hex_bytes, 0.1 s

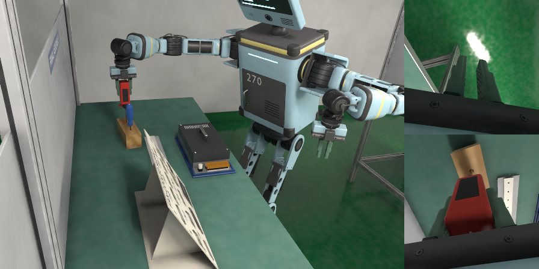R -326 582 1493, 1 100 1, 93 -1 36, 42. L 479 622 1080, 0 100 -1, 98 0 -22, 16. Base. Camera 806, 3 46 89, 100 -6 0

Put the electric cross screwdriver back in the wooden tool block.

800800800800800800B5D800800800800800800DAA800800800
